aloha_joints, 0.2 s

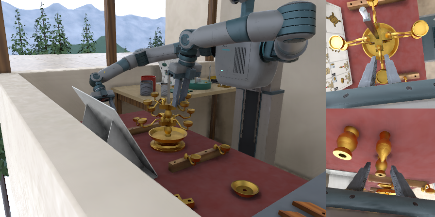R joints 70 59 -91 67 -44 70 -99, 624 -396 40, 0 71 -70, -100 0 0, 56. L joints 104 34 -103 115 -79 67 -13, 537 68 209, 1 -24 -97, -100 1 -1, 22. Torso joints 652. Base. Camera 1183 852 463, -57 -78 -26, -81 59 1
[1.816, 0.595, -1.793, 2.006, -1.383, 1.166, -0.220, 0.17, 1.225, 1.033, -1.581, 1.166, -0.774, 1.223, -1.728, 0.44, 0.652, 0.000, 0.000, 0.000]

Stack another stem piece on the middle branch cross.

[1.852, 0.651, -1.765, 1.996, -1.322, 1.207, -0.246, 0.17, 1.224, 1.030, -1.580, 1.161, -0.772, 1.227, -1.729, 0.14, 0.652, 0.000, 0.000, 0.000]
